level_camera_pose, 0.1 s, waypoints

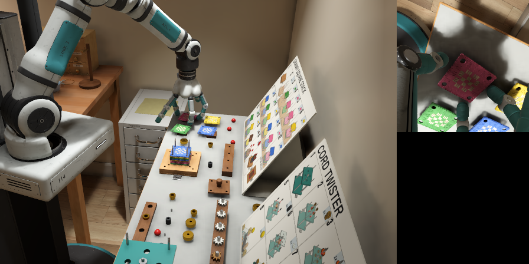R -24 638 1243, 0 100 0, 79 0 -61, 69, tips 0 -42 147, 112 -36 129, 25 34 147, -25 34 147, -113 -36 129. Base. Camera 658, 1 49 87, 100 -3 0
R494659561500600500579500439069t500500500i500500500m500500500r500500500l500500500 B500500500

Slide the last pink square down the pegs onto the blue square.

R494660561500600500579500439069t500499500m499499500r501500500 B501500500
